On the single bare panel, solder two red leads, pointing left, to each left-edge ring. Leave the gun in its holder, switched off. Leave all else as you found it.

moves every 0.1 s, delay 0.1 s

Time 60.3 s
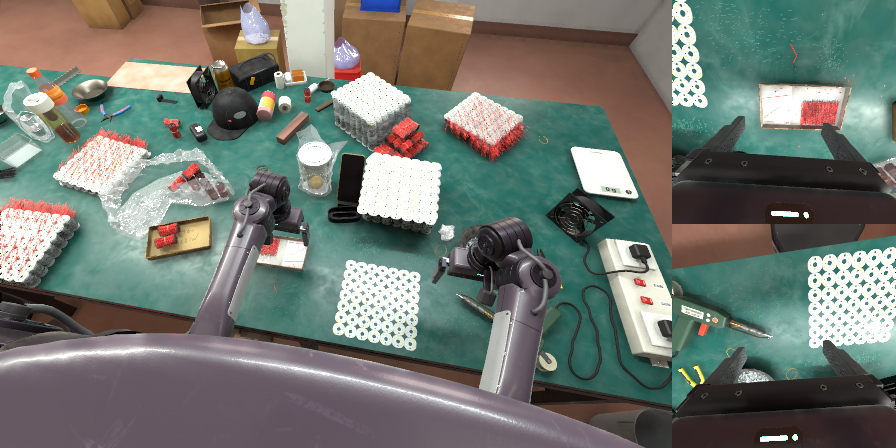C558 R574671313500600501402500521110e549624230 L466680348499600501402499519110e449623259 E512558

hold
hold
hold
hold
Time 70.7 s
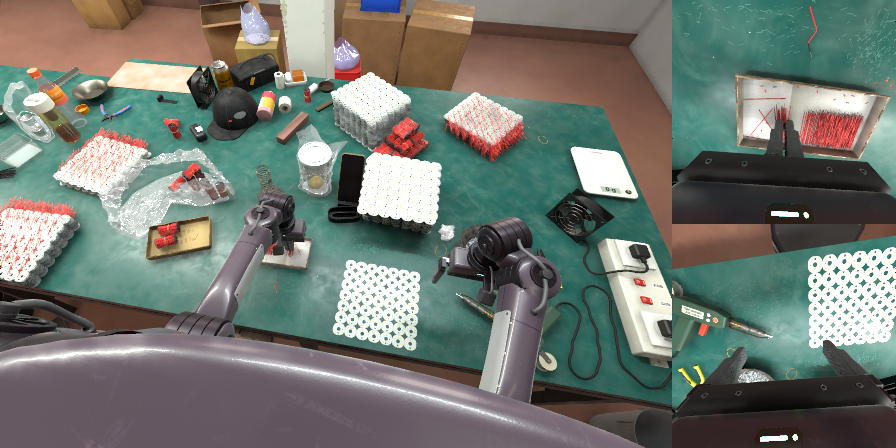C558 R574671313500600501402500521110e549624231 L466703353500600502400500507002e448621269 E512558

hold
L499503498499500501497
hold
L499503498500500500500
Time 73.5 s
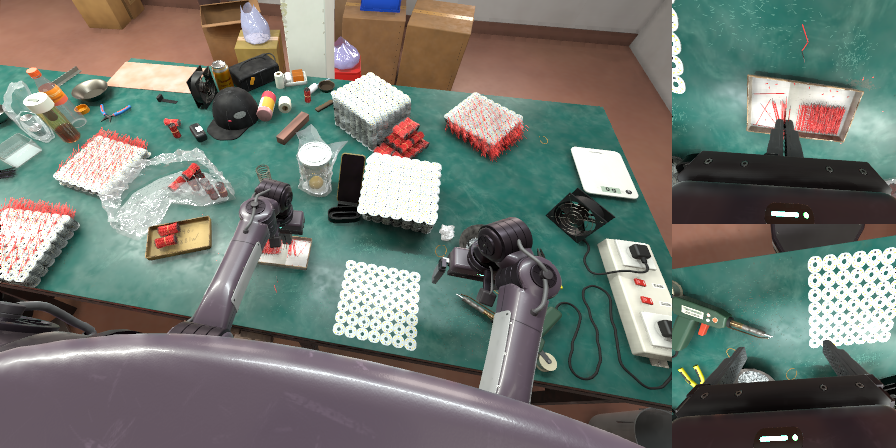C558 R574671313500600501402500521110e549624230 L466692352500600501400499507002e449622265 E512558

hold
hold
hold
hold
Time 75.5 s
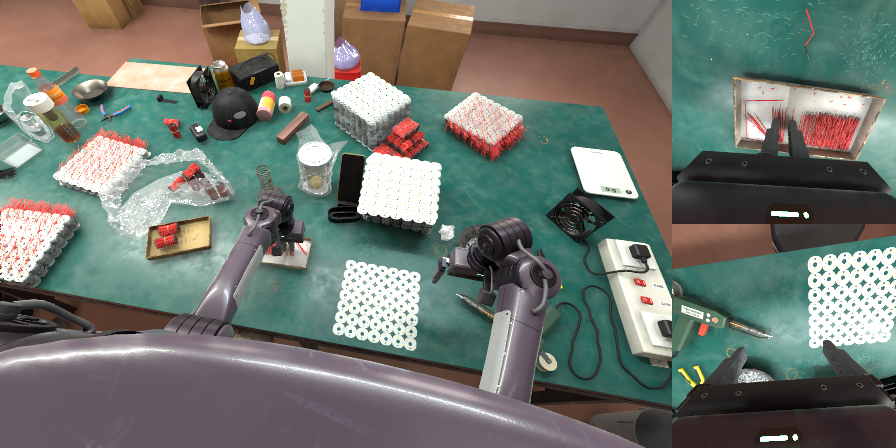C558 R574671313500600501402500521110e549624230 L465703352499600501400499507012e448622268 E512558

L500497499
L501495500500500500540
L505494502500501500540
L509492504500503500540
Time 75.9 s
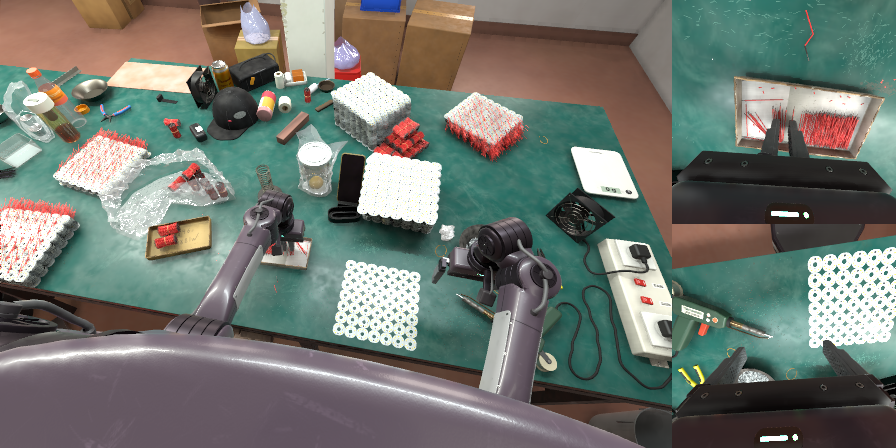C558 R574671313500600501402500521110e549624230 L465702352499600501400499507012e448622268 E512558

L510491505500504500539
L509492505500503500500
L505495502
hold
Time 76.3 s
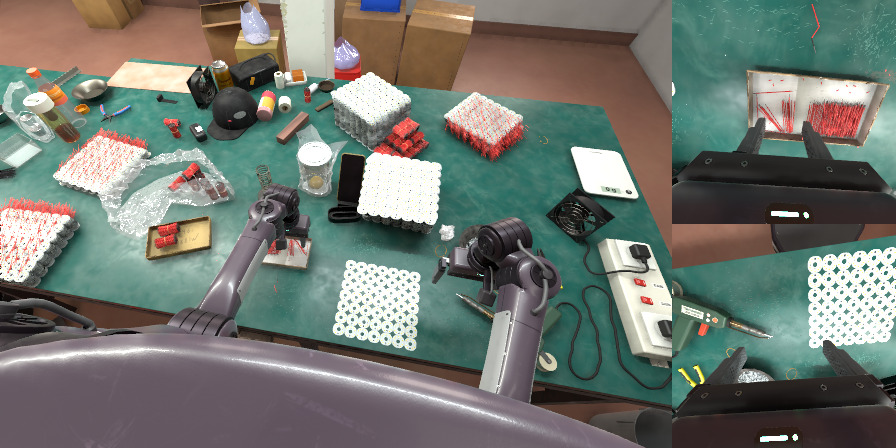C558 R574671313500600501402500521110e549624230 L469699355499600501401499511052e449621270 E512558

L500499499
hold
hold
hold
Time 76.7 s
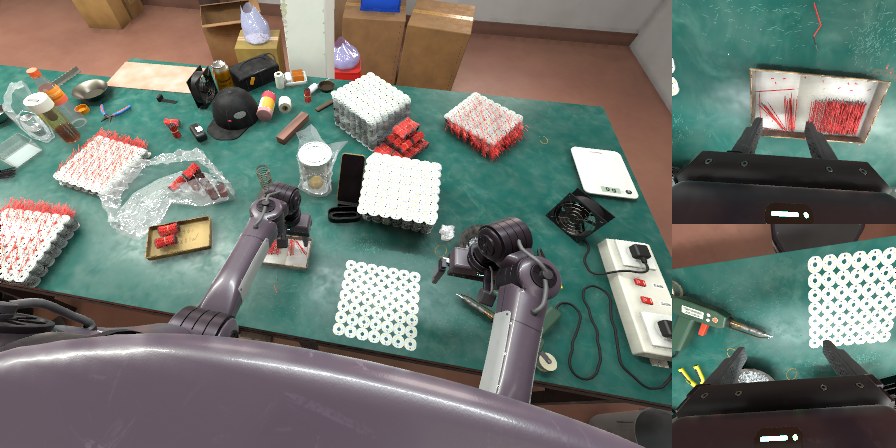C558 R574671313500600501402500521110e549624230 L470699355499600501401499511060e450621270 E512558

hold
hold
hold
hold
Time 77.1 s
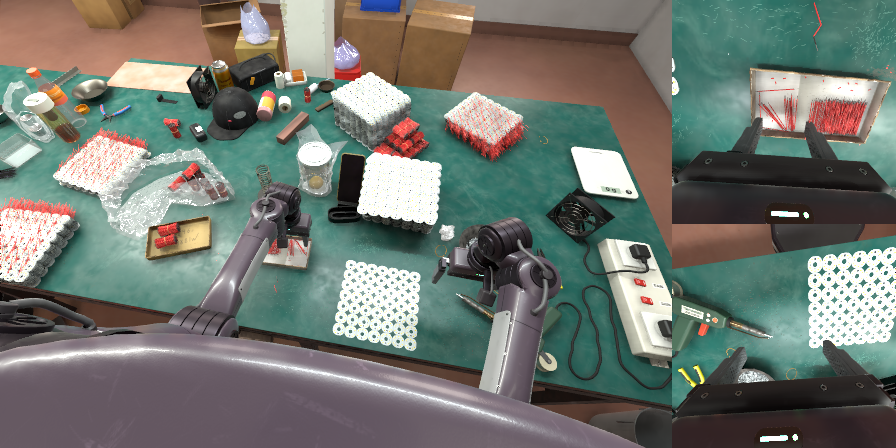C558 R574671313500600501402500521110e549624230 L470699355499600501401499511060e450621270 E512558

hold
hold
hold
hold
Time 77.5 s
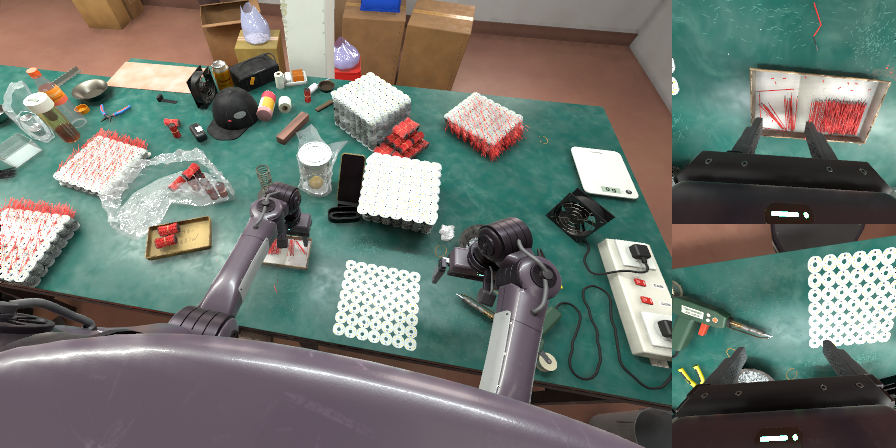C558 R574671313500600501402500521110e549624230 L470699355499600501401499511060e450621270 E512558

hold
hold
hold
hold
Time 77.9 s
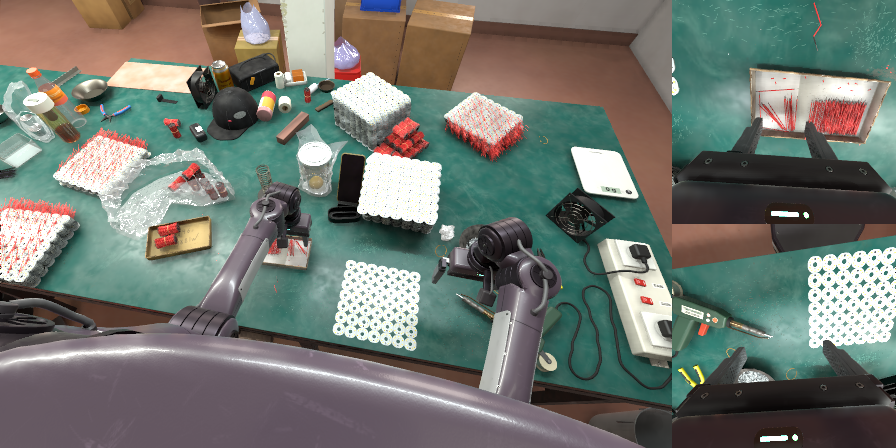C558 R574671313500600501402500521110e549624230 L470699355499600501401499511060e450621270 E512558

hold
hold
hold
hold
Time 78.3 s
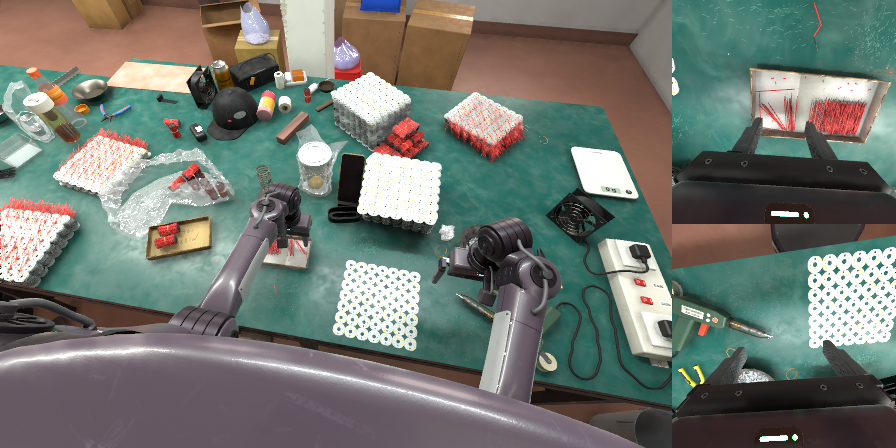C558 R574671313500600501402500521110e549624230 L470699355499600501401499511060e450621270 E512558

hold
hold
hold
hold
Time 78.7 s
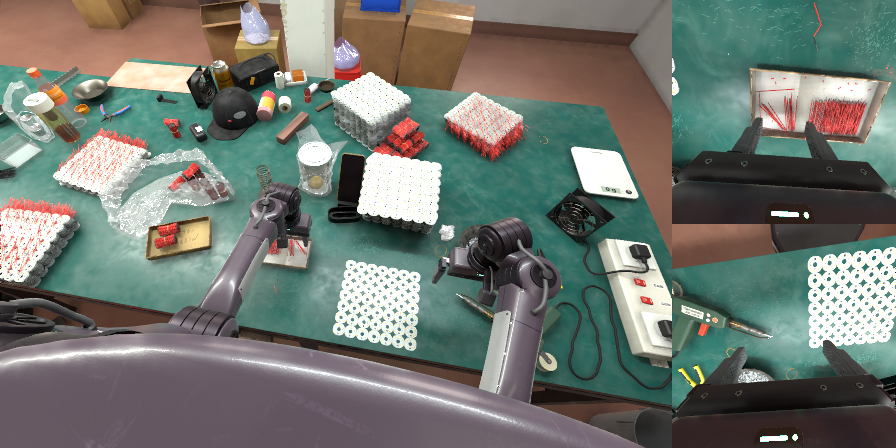C558 R574671313500600501402500521110e549624230 L470699355499600501401499511060e450621270 E512558

hold
L491498487500493500494
L482498475500485500500
L478499470501482500500
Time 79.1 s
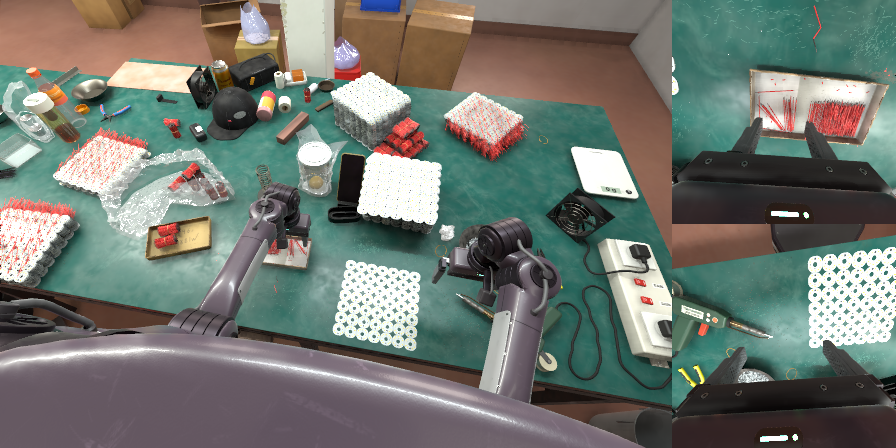C558 R574671313500600501402500521110e548624230 L468698353499600500400499507060e449621267 E512558

L479499472501480500500
L487499483500471500494
L497500495499462500500
L501500500499459500494
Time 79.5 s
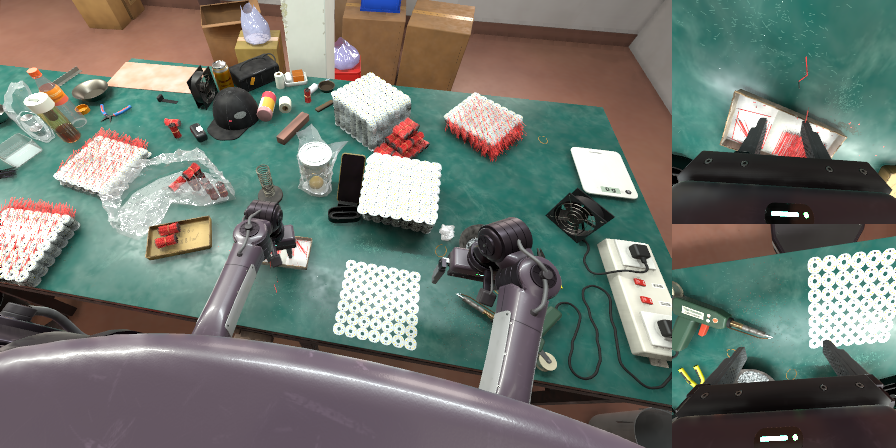C558 R574671313500600501402500521110e549624231 L460698343499600501404500472048e448624256 E512558

L500499500500458500500
L500498499500458500494
L500499499500461501500
L500505500500476501494
